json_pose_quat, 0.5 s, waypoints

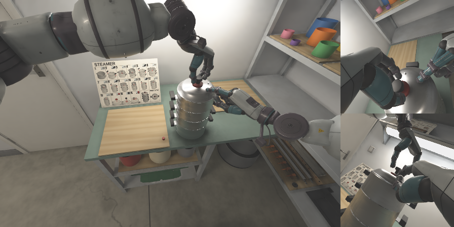R 588 -279 271, 63 37 -69, 60 34 73, 0, tips 44 96 117, 40 136 149, 7 50 81. L 678 -203 359, -1 0 -100, -54 84 1, 37, tips 22 -29 153, 34 -87 154, 9 -86 154. Base. Head -8 47. Camera 182 -10 683, 68 -10 -73, -14 -99 0
{"right": {"position": [0.588, -0.279, 0.271], "rotation": [0.196, 0.461, 0.794, 0.344], "gripper": 0.000, "thumb": [0.044, 0.096, 0.117], "index": [0.040, 0.136, 0.149], "middle": [0.007, 0.050, 0.081]}, "left": {"position": [0.678, -0.203, 0.359], "rotation": [0.004, 0.279, -0.960, -0.003], "gripper": 0.037, "thumb": [0.022, -0.029, 0.153], "index": [0.034, -0.087, 0.154], "middle": [0.009, -0.086, 0.154]}, "base": [0.000, 0.000, 0.000], "head": [-0.139, 0.821]}

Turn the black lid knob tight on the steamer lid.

{"right": {"position": [0.588, -0.281, 0.263], "rotation": [0.192, 0.462, 0.800, 0.332], "index": [0.039, 0.119, 0.155]}, "left": {"position": [0.680, -0.205, 0.358], "rotation": [0.001, 0.686, -0.728, -0.002], "gripper": 0.028, "thumb": [0.022, -0.036, 0.153], "index": [0.034, -0.082, 0.154], "middle": [0.009, -0.081, 0.154]}}
